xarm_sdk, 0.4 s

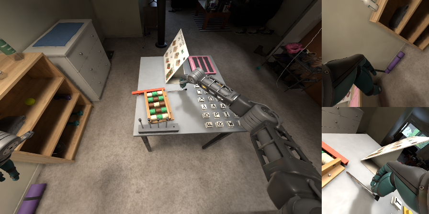R 715 -386 78, 2 -2 -100, 99 -14 2, 0, tips 16 42 122, 24 53 124, 7 54 125, -10 43 56. L 427 545 185, -47 16 -87, -28 -96 -2, 21, tips 15 -21 124, 15 -72 125, 7 -44 74, -10 -41 66. Base. Head -20 57. Camera 225 -24 694, 51 -19 -84, -35 -94 0
right.set_servo_cartesian([715.3, -385.7, 77.7, 179.0, 0.9, 82.1])
right.set_gripper_position(0)
right.move_thumb(16.0, 42.5, 122.4)
right.move_index(23.7, 52.7, 124.5)
right.move_middle(6.5, 53.7, 124.5)
right.move_ring(-9.9, 42.9, 55.8)
left.set_servo_cartesian([427.3, 544.6, 185.0, -178.6, 29.6, -15.8])
left.set_gripper_position(188)
left.move_thumb(14.7, -21.4, 124.1)
left.move_index(14.9, -71.8, 125.2)
left.move_middle(6.6, -43.5, 73.7)
left.move_ring(-9.9, -40.5, 66.1)
base.move(0.0, 0.0, 0.0)
head.move(-20.4, 57.4)

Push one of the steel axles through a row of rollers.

right.set_servo_cartesian([719.4, -386.3, 65.2, 179.9, -0.1, 81.3])
right.move_thumb(14.6, 42.7, 124.7)
right.move_index(23.6, 50.9, 125.5)
right.move_middle(5.8, 50.2, 125.0)
right.move_ring(-9.9, 39.9, 65.8)
left.set_servo_cartesian([427.0, 544.8, 184.8, -178.7, 29.6, -15.8])
left.set_gripper_position(187)
left.move_thumb(14.3, -21.3, 124.1)
left.move_index(14.9, -71.5, 125.1)
left.move_middle(6.6, -43.7, 74.0)
left.move_ring(-9.8, -40.4, 65.7)
head.move(-20.3, 57.3)
